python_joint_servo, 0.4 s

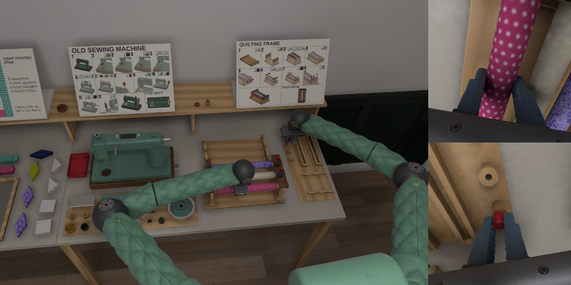R joints 80 35 -92 75 -104 71 -138, 980 -235 44, 21 1 -98, 0 100 1, 13. L joints 75 39 -85 118 -115 88 168, 691 75 97, 21 0 -98, 98 0 21, 33. Torso joints 632. Base. Camera -58 310 1391, 61 -10 -78, -11 -99 4
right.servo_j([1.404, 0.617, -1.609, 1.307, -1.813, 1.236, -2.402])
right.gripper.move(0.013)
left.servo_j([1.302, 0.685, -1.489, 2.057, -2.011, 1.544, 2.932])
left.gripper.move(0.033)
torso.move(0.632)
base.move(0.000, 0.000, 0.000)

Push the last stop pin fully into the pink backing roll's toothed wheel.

right.servo_j([1.416, 0.624, -1.606, 1.321, -1.809, 1.251, -2.398])
right.gripper.move(0.008)
left.gripper.move(0.030)
